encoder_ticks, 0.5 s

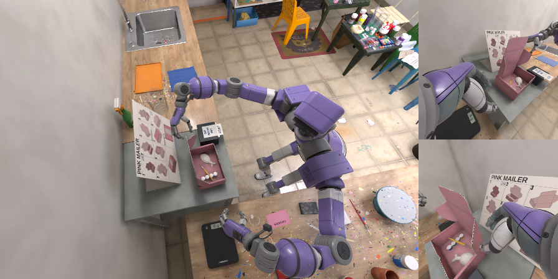R joints 125 37 -67 48 118 -79 0, 650 -174 190, -29 58 -76, 90 44 0, 43, tips 15 18 124, 21 75 125, 4 76 125, -12 76 122. L joints -59 112 112 85 124 -73 11, 532 253 189, -24 -60 -77, -93 37 0, 43, tips 15 -18 124, 21 -76 125, 4 -76 125, -13 -76 122. Torso joints 360. Base. Camera 633 324 1065, -9 -44 -89, -97 25 -3
3465,2467,1281,2592,3392,1147,2053,43,15,18,124,21,75,125,4,76,125,-12,76,122,1379,3327,3320,3018,3458,1218,2172,43,15,-18,124,21,-76,125,4,-76,125,-13,-76,122,360,0,0,2048

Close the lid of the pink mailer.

3464,2467,1281,2591,3392,1148,2051,43,15,18,124,21,75,125,4,76,125,-12,76,122,1449,3401,3221,2969,3467,1261,2179,43,15,-18,124,21,-76,125,4,-76,125,-13,-76,122,361,0,0,2048
